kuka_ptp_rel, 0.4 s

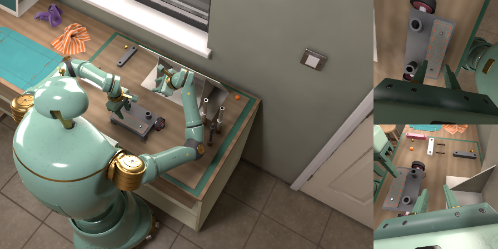R joints 67 25 -39 95 -125 107 91, 529 -47 990, -4 72 -70, 95 25 21, 38. L joints 82 18 -71 124 128 -132 -119, 358 19 935, 1 -11 -99, -100 -3 -1, 40. Torso joints 259. Base. Camera -167 -631 2248, 41 25 -88, 52 -85 0

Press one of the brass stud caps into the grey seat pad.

L: PTP_REL {A1 10.53, A2 11.02, A3 2.67, A4 5.37, A5 9.34, A6 7.63, A7 20.70}
